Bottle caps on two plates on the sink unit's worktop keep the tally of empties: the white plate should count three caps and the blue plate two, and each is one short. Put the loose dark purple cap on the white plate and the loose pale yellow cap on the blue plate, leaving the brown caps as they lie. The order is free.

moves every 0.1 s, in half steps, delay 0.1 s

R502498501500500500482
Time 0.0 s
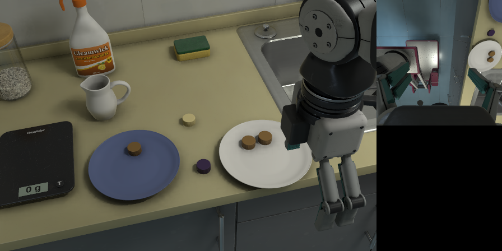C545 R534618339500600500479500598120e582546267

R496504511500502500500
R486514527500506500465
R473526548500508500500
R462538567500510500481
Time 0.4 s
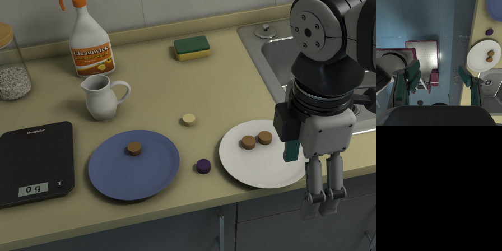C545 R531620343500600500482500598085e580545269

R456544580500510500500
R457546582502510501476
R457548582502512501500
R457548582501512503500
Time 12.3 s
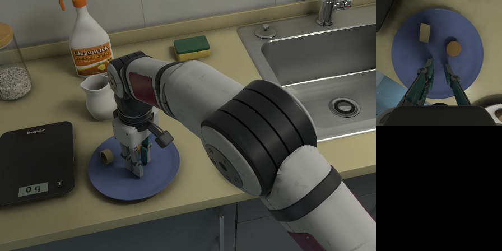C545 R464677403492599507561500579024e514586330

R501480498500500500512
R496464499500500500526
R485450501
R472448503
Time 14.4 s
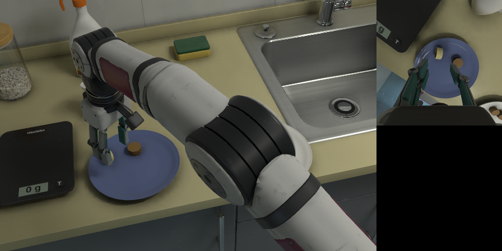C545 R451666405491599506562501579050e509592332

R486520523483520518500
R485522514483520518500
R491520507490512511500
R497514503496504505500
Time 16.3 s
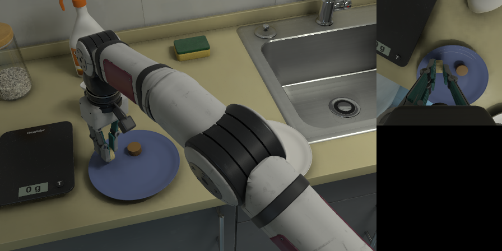C545 R447670408489599503573506568015e508600337

R539488484520500473500
R541496485521502471500
R539498484521502469500
R535504485521502469500
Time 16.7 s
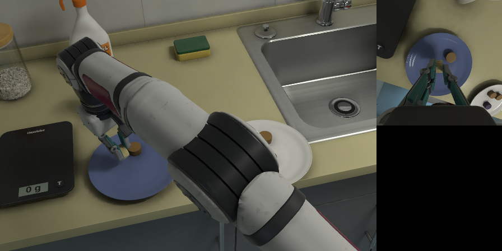C545 R455668405509598518573481566015e504594326

R528508486522502472500
R520514490521500471500
R513518492521500471500
R507520492519502475500
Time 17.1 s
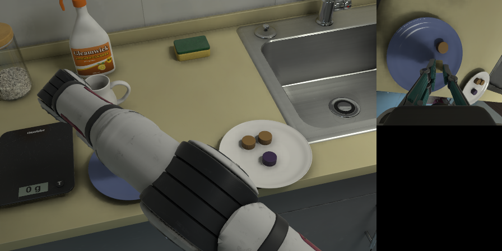C545 R461670402530589533566455561015e497595316

R503516492517502476500
R501512496513500481500
R501510498511500487500
hold
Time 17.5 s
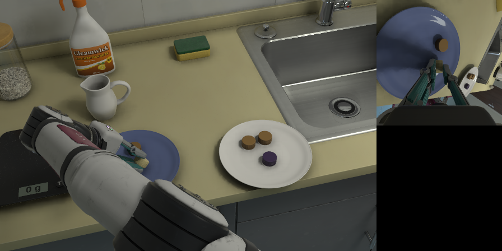C545 R462675401545578543557437553015e489603311

hold
R503500499
hold
R503500499500500500515
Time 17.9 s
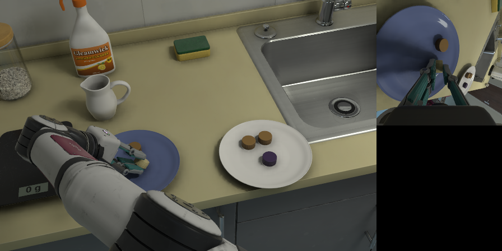C545 R462675401548575545555434551015e488605310

R503500499500500500509
hold
hold
R501494498
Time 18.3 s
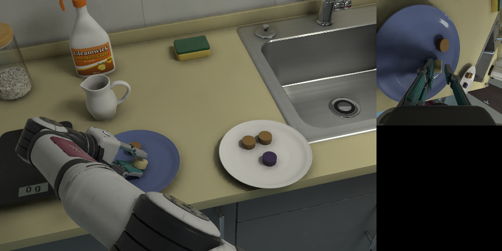C545 R462675401548575545555434551025e488605310

R499492496
R496490492
R491486489
R488478485497500501500
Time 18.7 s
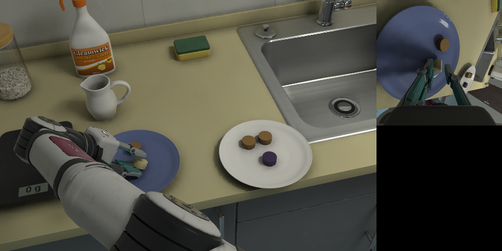C545 R461675400548575545555434551025e488605309

R483464475494500504500
R483446464493500508525
R500426456487500514500
R522414455481500519540
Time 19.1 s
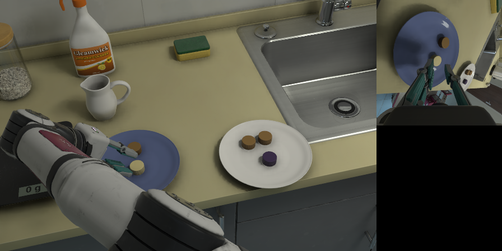C545 R457668395545578543557438553025e489601307

R531414460480500521540
R527428465480500521500
R522446474480502521500
R515462482481502517500
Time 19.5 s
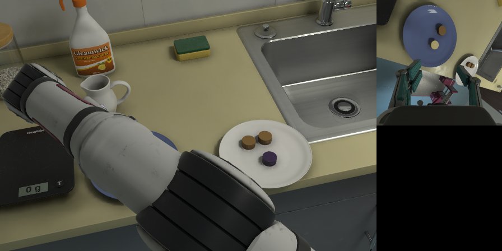C545 R462651386533589531565455561080e501581304

R507480492489500509500
R505490498
hold
R503496499
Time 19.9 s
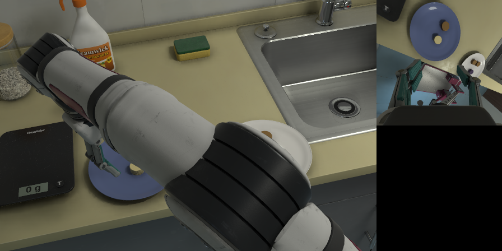C545 R463646384525594523568466565080e506576305

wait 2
R502496501
hold
R504498501
hold
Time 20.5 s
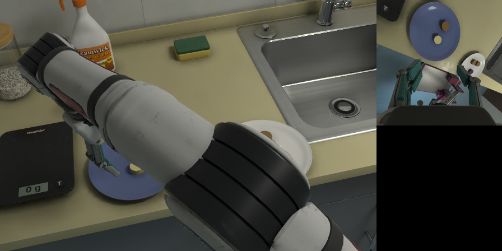C545 R463646384526594523568465564080e506577305

R503496499
hold
hold
hold
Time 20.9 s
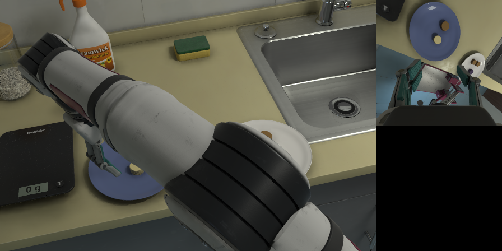C545 R463646384526594523568465564080e506577305

hold
hold
hold
hold
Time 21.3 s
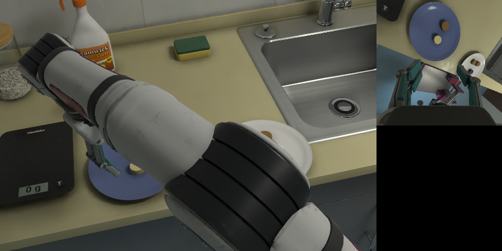C545 R463646384526594523568465564080e506577305

done
